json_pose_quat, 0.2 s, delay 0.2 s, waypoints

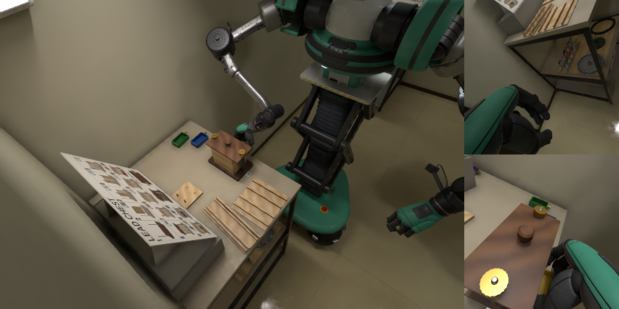R 383 -182 873, 29 6 -95, 3 -100 -5, 25, tips 15 20 124, 15 75 125, 7 45 63, -10 43 56, -22 42 51. L 306 409 845, 0 0 -100, -80 60 0, 13, tips 15 -33 124, 24 -61 125, 7 -61 125, -10 -40 66, -21 -39 60. Base. Camera 862 297 1672, -41 -48 -78, -67 74 -9
{"right": {"position": [0.383, -0.182, 0.873], "rotation": [0.027, -0.989, -0.013, -0.148], "gripper": 0.025, "thumb": [0.015, 0.020, 0.124], "index": [0.015, 0.075, 0.125], "middle": [0.007, 0.045, 0.063], "ring": [-0.010, 0.043, 0.056], "little": [-0.022, 0.042, 0.051]}, "left": {"position": [0.306, 0.409, 0.845], "rotation": [0.002, -0.445, 0.896, -0.001], "gripper": 0.013, "thumb": [0.015, -0.033, 0.124], "index": [0.024, -0.061, 0.125], "middle": [0.007, -0.061, 0.125], "ring": [-0.010, -0.040, 0.066], "little": [-0.021, -0.039, 0.060]}, "base": [0.000, 0.000, 0.000]}

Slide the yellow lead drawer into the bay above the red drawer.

{"right": {"position": [0.383, -0.183, 0.872], "gripper": 0.027, "thumb": [0.015, 0.018, 0.124], "ring": [-0.010, 0.041, 0.057], "little": [-0.021, 0.041, 0.052]}, "left": {"rotation": [0.001, -0.438, 0.899, 0.002], "gripper": 0.014}, "base": [0.000, 0.000, 0.001]}
